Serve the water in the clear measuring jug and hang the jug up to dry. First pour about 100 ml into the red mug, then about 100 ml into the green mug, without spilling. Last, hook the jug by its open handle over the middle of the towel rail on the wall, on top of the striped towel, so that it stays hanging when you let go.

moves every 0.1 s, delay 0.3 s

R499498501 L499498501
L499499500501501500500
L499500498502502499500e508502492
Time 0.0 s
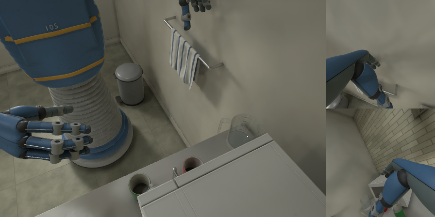C551 R438628342583536542554461426153t526483696i537667699m507668700r478668694e332535388 L536618468541587473448498414154t526517696i537333699m507332700r478331694e418492504

L499503494505504498500e510503487
L499506489507506496500e513505482
L499509483511508495500e516508475
L499512477514511493500t500499500i500501500m500501500r500501500e520510469
L499515471518514492500e522515462
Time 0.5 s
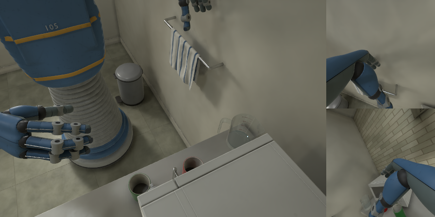C551 R438628342583537542555461426153t526483696i537667699m507668700r478668694e332535388 L537618467541588475446501416154t526517696i537333698m507332700r478331694e419492502

L499519466521517490500r500501500e525519455
L500522461524519489500e526524449
L500524457525521488500t500497501i500503501m500504500r500504500e529529446
L500525455526522488500t500500501i500500501m500501500r500501500e531532445
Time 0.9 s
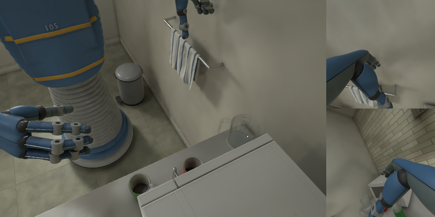C551 R438628342583537542554461426153t526483696i537667699m507668700r478668694e332535388 L537622460545588485437520425154t527516697i537334699m507333700r478332694e424495493

L500526455526522488500t500498501i500502501m500503500r500503500e534535447
L500526455526522488500t500501500i500499500m500499500r500499500e537538449
L501528455526522488500t500499501i499500500m500501500r500501500e539541451
L502529455526522488500t500501500i500499500m500499500r500499500e540544454
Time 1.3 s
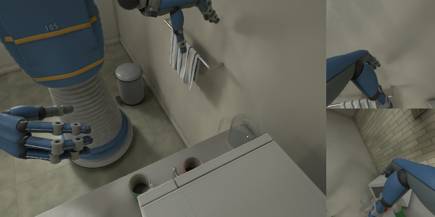C551 R438628342583537542554461426153t526483696i537667699m507668700r478668694e332535389 L538629449553585498428544447154t527515697i537335699m507335700r478335694e430502480

L503530457526522488500t500499500i500501500m500501500r500501500e535547455
L503532457526523488500t500501500i501500500m500499500r500499500e530550457
L503533459526523488500t500499500m500501500r500499500e525551458
L504535460526523489500i500496499m500500501r500499500e524553461
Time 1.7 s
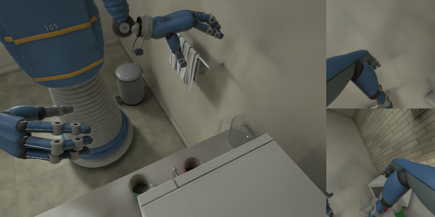C551 R438628342583537542554461426153t526483696i537667699m507668700r478668694e332535389 L539639432567574510427567487154t527515697i537336700m507335700r478335694e443517461

L505536462526522488500m500501500r500501500e523553464
L506538463526522488500e516555466
R499499502 L506540465526523488500t500499501m500500499e518556470
L507542466526523488500e516554473
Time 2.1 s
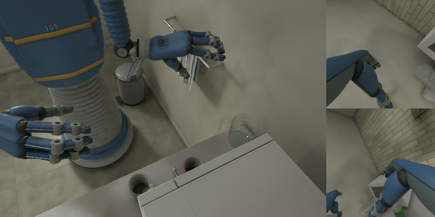C551 R438628342583537542554461426153t526483696i537667699m507668700r478668694e332534389 L541649419579560513438574526153t527515697i537337700m507336700r478334694e449533449

L507543469526523488500i500501500m500501500r500501500e515554476
L508545471526523488500m500501500e513554478
L508547473527523488500t500499500i500501500r500501500e520553483
L509549475527522488500t500499500e520552486
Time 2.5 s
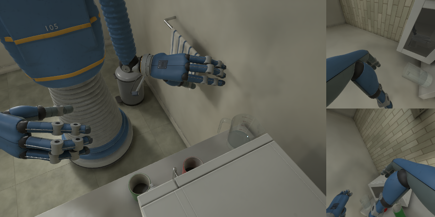C551 R438628342583537542554461426153t526483696i537667699m507668700r478668694e332534389 L544661406589545509459568561151t527513698i537336700m507336699r478335694e453549440

L510551477527522489500m500501500r500501500
L510553479526522489500
L510552481526522489500e506551489
L509549483524521490500e515543495
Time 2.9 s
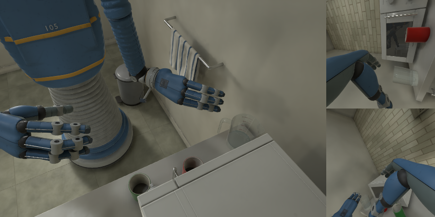C551 R437628342583537542554461426153t526483696i537667699m507668700r478668694e332534389 L546674397595532500482551584149t527513697i537337700m507337699r478336694e457561436

L509545487522518491500i500501500e519536499
L508538490519515493500
L507531493516513494500
L505522495512510496500
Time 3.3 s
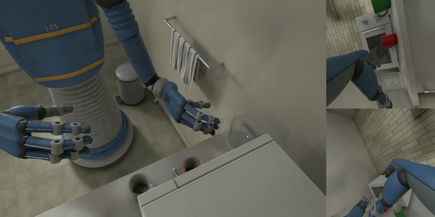C551 R438628342583537542554461426153t526483696i537667699m507668700r478668694e332534389 L550691389597522486509525597149t527513697i537338700m507338699r478337694e458578432

L503515497508507497500
L502508499505504499500
L501503500
hold
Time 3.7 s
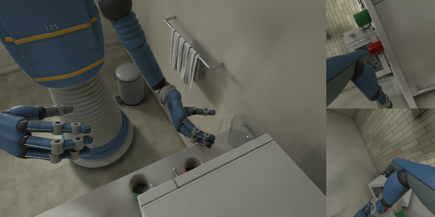C551 R438628342583537542554461426153t526483696i537667699m507668700r478668694e332534389 L552703385595517475525504597149t527513697i537339700m507338699r478337694e461587431

hold
hold
hold
hold
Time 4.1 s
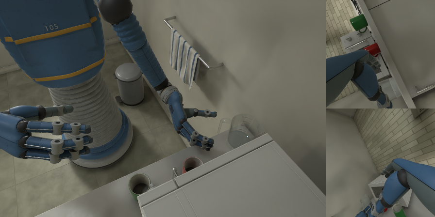C551 R438628342583537542555461426153t526483696i537667699m507668700r478668694e332534389 L553705385594517472528500596149t527513697i537339700m507338699r478337694e461588431

hold
L499497502
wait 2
L499497501
hold
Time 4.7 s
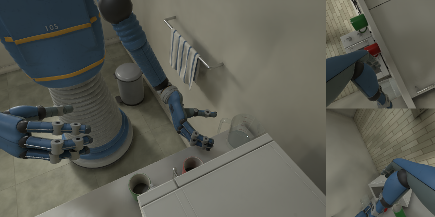C551 R438628342583537542555461426153t526483696i537667699m507668700r478668694e332534389 L553705385594518472528500596149t527513697i537339700m507338699r478337694e461588431

hold
L503499500t500499501i500501500m500502500r500502500
L507500499
L516501496
L525502494t500499500
L535504491
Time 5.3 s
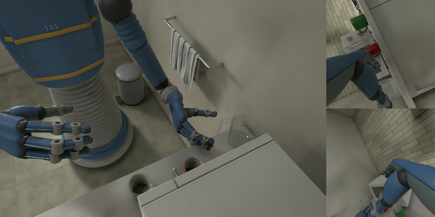C551 R438628342583537542554461426153t526483696i537667699m507668700r478668694e332534389 L553705384594518472528500596147t527512698i537340700m507339699r478338694e462588431

L542505489t500499500m500501500r500502500
L545506487499501500500t500496501i500503500m500502500
L544506488t500496500m500504500r500503500
L540505489t500494501i500503501m500502501r500503500
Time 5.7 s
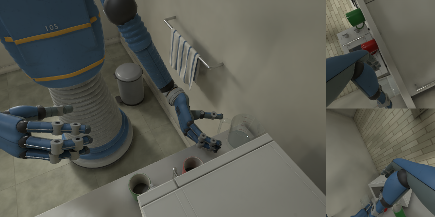C551 R438628342583537542554461426153t526483696i537667699m507668700r478668694e332534389 L563706381595517473528500596145t527511698i537340700m507339699r478339694e467591433

L533503491t500486502i500507502m500505501r500504500
L526501494t499500500i500501500m500501500r500503500
L518500495t500496501i500503500m500503500r500503500
L511500497t500506498i500497499
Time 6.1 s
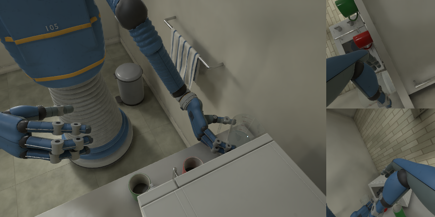C551 R438628342583537542554461426153t526483696i537667699m507668700r478668694e332534389 L578709377595517473528500596133t527503699i537345701m507343700r478343693e475597436

L506499498t500499500i500499500
Lt500488501i500506501m500504500
L500498500t500501500i500499500m500500499
Lt500492501i500505501m500503500
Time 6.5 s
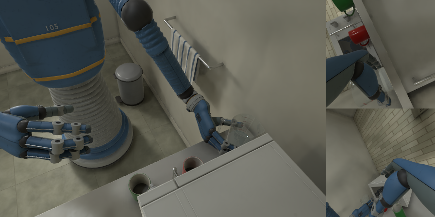C551 R438628342583537542554461426153t526483696i537667699m507668700r478668694e332534389 L583710376595517472528500596132t527503699i537345700m507346700r478346693e478599437

Lt500507498i500498499m500503500r500504500
Lt500504498m500505500r500506500
Lt500504498i500499499m500505500r500506500
Lt500498499i500502499m500505500r500506500
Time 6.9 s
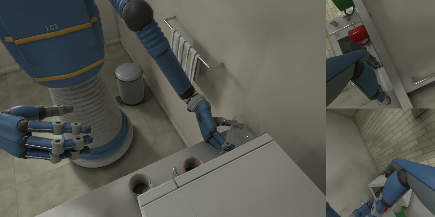C551 R438628342583537542555461426153t526483696i537667699m507668700r478668694e332534389 L583710376594517472528500596122t527496700i537349701m507348700r478346693e478600437

Lt500495500m500505500r500506500
Lt500494500i500503500m500505500r500506500
Lt500494500i500505500m500505500r500506500
Lt500495500i500505500m500505500r500505500
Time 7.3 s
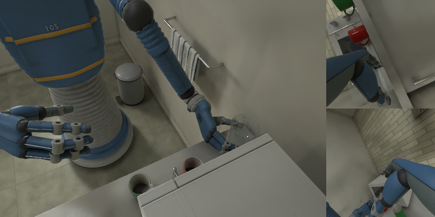C551 R438628342583537542555461426153t526483696i537667699m507668700r478668694e332534389 L583710376594517472528500596120t527498698i537350700m507355700r478355693e478600437

Lt500495500i500504500m500505500r500505500
Lt500495500i500505500m500505500r499500500
Lt500499500i500505500m500505500r500499500
Li500505500m499500500
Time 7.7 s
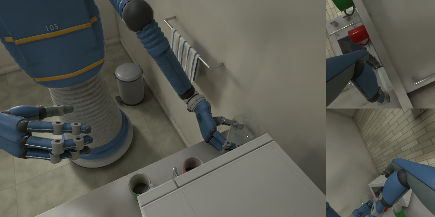C551 R438628342583537542555461426153t526483696i537667699m507668700r478668694e332534389 L583710376594517472528500596109t527492698i537354700m507361700r478360693e478600437

Lt500501500i500505500m500499500
Li500505500
Li500505500
Li500505500
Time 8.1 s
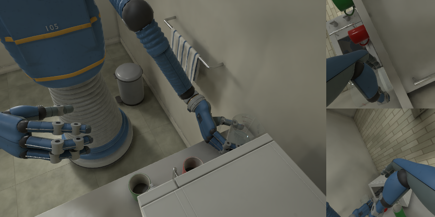C551 R438628342583537542555461426153t526483696i537667699m507668700r478668694e332534389 L583710376594517472528500596104t527491698i537361700m507362700r478360693e478600437

Lt500492500i500503500m500502499r500501500
Lt500480500i500509500m500505499r500503500
Lt501469498i500515499m500508499r500504500
Lt501469498i500517499m500509499r500505500
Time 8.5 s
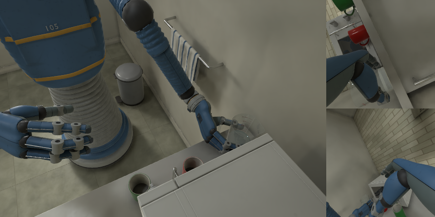C551 R438628342583537542555461426153t526483696i537667699m507668700r478668694e332534389 L583710376594517472528500596103t527492698i537365700m507362700r478360693e478600437

Lt501468498i500519499m500511499
L498495500
L498493500r500505500
L497489501
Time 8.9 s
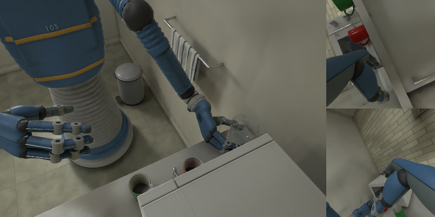C551 R438628342583537542555461426153t526483696i537667699m507668700r478668694e332534389 L583710376594517472528500596098t527488698i537365700m507363699r478361693e478600437

L496483502
L493478504
L490475505
L487475506
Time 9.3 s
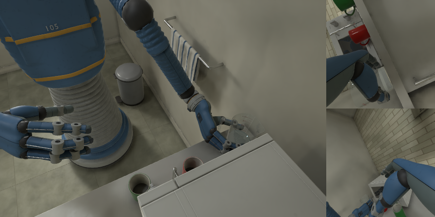C551 R438628342583537542555461426153t526483696i537667699m507668700r478668694e332534389 L583708376594517472529500596098t528489698i537366700m507364699r478362693e478598437

L487478506
L489483505
L492488504
L495492502
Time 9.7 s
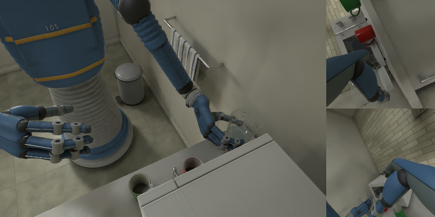C551 R438628342583537542555461426153t526483696i537667699m507668700r478668694e332534389 L579701377594518471529501596098t528489698i537366700m507364699r478362693e475590436

hold
L498496501
Lt498467497
hold
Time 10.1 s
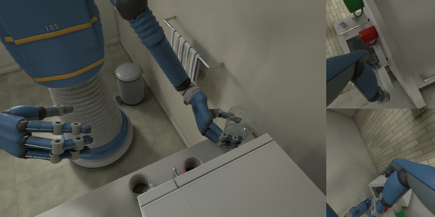C551 R438628342583537542555461426153t526483696i537667699m507668700r478668694e332534389 L578699378594517472529501596098t528489698i537366700m507364699r478362693e473588436

hold
hold
hold
L498497501
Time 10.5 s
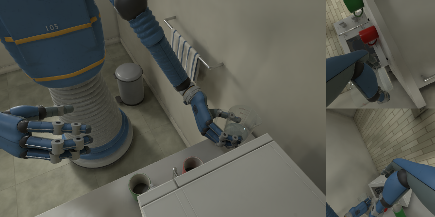C551 R438628342583537542555461426153t526483696i537667699m507668700r478668694e332534389 L578699378594517472528501596098t528489698i537366700m507364699r478362693e473588436

hold
hold
L495495500501500500500
L492493500502501501500
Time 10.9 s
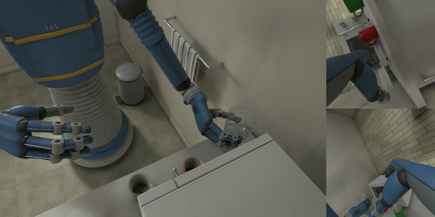C551 R438628342583537542555461426153t526483696i537667699m507668700r478668694e332534389 L578699378594517472528501596098t528489698i537366700m507364699r478362693e473588436

L486488500503503503500
L481485500505505505500
L474480499506507506500
L468477498508509508500
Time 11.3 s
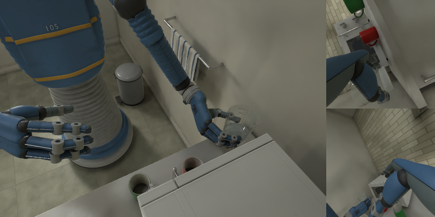C551 R438628342583537542555461426153t526483696i537667699m507668700r478668694e332534389 L576698378594519471529499596098t528489698i537366700m507364699r478362693e472585435

L461474497510511510500
L455472497512512512500e489445511
L451472497513513513500e489443514
L449473496514514514500e491446517
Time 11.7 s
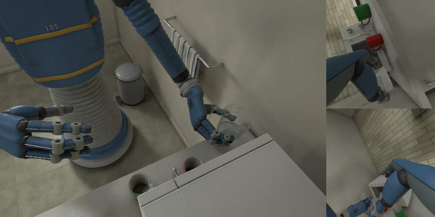C551 R438628342583537542555461426153t526483696i537667699m507668700r478668694e332534389 L566693377589529464539494592098t528489698i537366700m507364699r478362693e468573436

L448477496514515515500t497468497
L449481496514515515500
L449485496514515515500
L450489496514515515500
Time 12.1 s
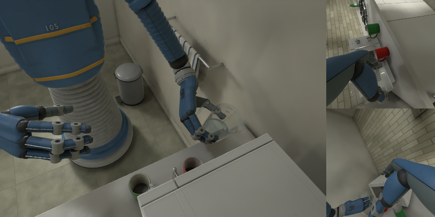C551 R438628342583536542555461426153t526483696i537667699m507668700r478668694e332534389 L550686375577547457554488583098t527489698i537366700m507364699r478362693e463553441

L451493495514515515500
L453497494514515515500
L457500494513514515500
L462501493513512514500
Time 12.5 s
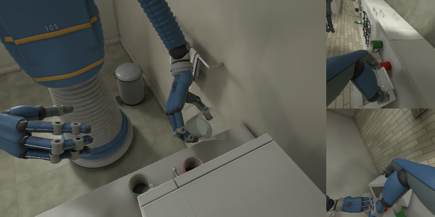C551 R438628342583536542555461426153t526483696i537667699m507668700r478668694e332535389 L532684374561565454569485570098t527489698i537366700m507364699r478361693e463540448

L469503492513510513500
L476504491513508512500
L483504491512506510500
L489504492511504509500
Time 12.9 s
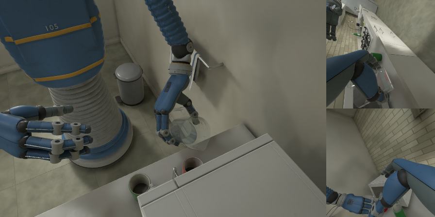C551 R438628342583537542555461426153t526483696i537667699m507668700r478668694e332534389 L519686371543580458581486557098t526489698i537366700m507364699r478361693e465538450

L495502494509502506500
L498501495507500504500t502466497
L500499496504499502500
L501498498502499501500
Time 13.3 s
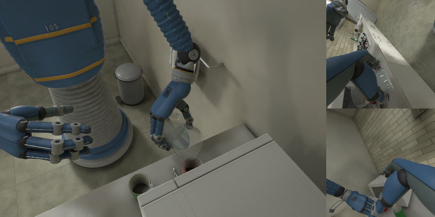C551 R438628342583537542554461426153t526483696i537667699m507668700r478668694e332534389 L514688369533588467585488551098t526489698i537366700m507364699r478361693e464542448

L500498500
hold
hold
hold
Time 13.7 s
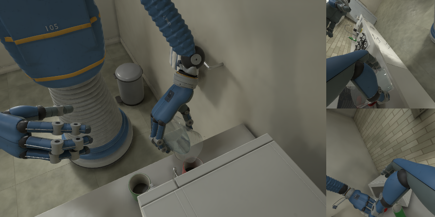C551 R438628342583537542554461426153t526483696i537667699m507668700r478668694e332534389 L514689368530591472586487550098t528489698i537366700m507364699r478362693e463546445

hold
hold
hold
L499497501
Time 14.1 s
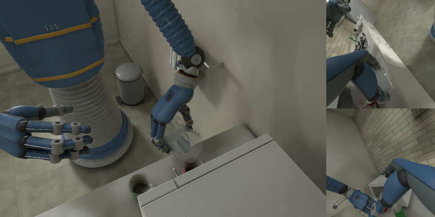C551 R438628342583537542555461426153t526483696i537667699m507668700r478668694e332534389 L514689368530591472586487550098t528489698i537366700m507364699r478362693e463546445

L499497501500500500500
hold
hold
hold
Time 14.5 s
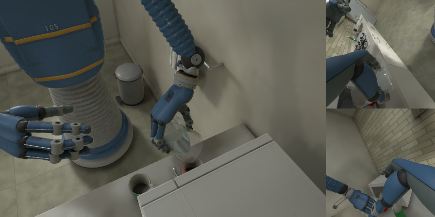C551 R438628342583537542555461426153t526483696i537667699m507668700r478668694e332534389 L514689368530591472586487550098t528489698i537366700m507364699r478362693e463546445

hold
hold
hold
hold
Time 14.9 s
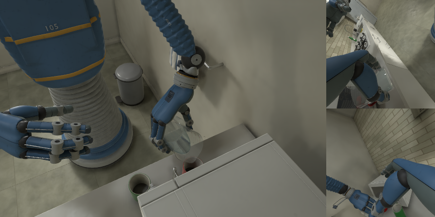C551 R438628342583537542555461426153t526483696i537667699m507668700r478668694e332534389 L514689368530591472586487550098t528489698i537366700m507364699r478362693e463546445

L499496501501500500500
L499494501502500501500
L500491500504500502500
L500489499506500502500
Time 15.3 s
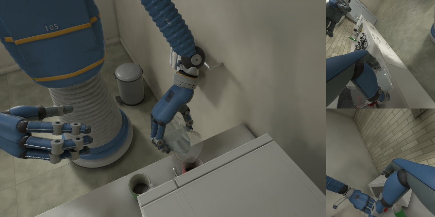C551 R438628342583537542555461426153t526483696i537667699m507668700r478668694e332534389 L514689368530591472586487550098t528489698i537366700m507364699r478362693e463546445

L501488498507500502500
L501488499507499502500
L500489500507499502500
L501490500506499502500
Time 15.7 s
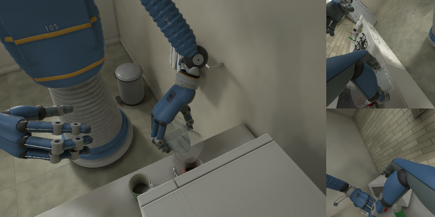C551 R438628342583537542554461426153t526483696i537667699m507668700r478668694e332534389 L514687368527594478586487549098t528489698i537366700m507364699r478362693e462548443

L500490500505500502500
L500492499504500502500
L500492499503500502500
L500492499503500502500
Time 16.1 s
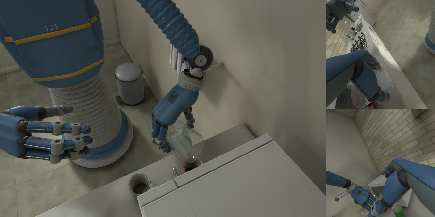C551 R438628342583537542554461426153t526483696i537667699m507668700r478668694e332534389 L515684368524596485586486549098t528489698i537366700m507364699r478362693e461550442

L500492499504500501500
L500491499504500501500
L500492498504499501500
L500492499503499502500
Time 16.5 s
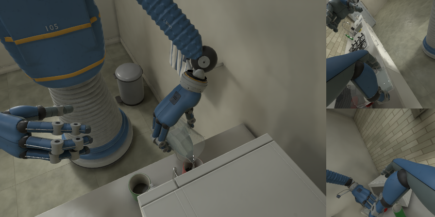C551 R438628342583537542554461426153t526483696i537667699m507668700r478668694e332534389 L515683367522597489587486548098t528489698i537366700m507364699r478362693e462552441

L500493499503499502500
L500493499503500502500
hold
hold
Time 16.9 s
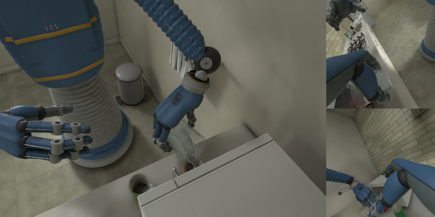C551 R438628342583537542554461426153t526483696i537667699m507668700r478668694e332534389 L515681367520598495587485547098t528489698i537366700m507364699r478362693e462555440

L499497501
hold
hold
hold
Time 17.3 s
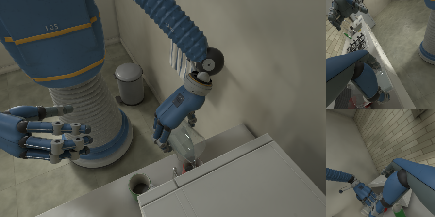C551 R438628342583537542554461426153t526483696i537667699m507668700r478668694e332534389 L515680366519598497587485547098t528489698i537366700m507364699r478362693e463556440

L499497501
hold
hold
hold
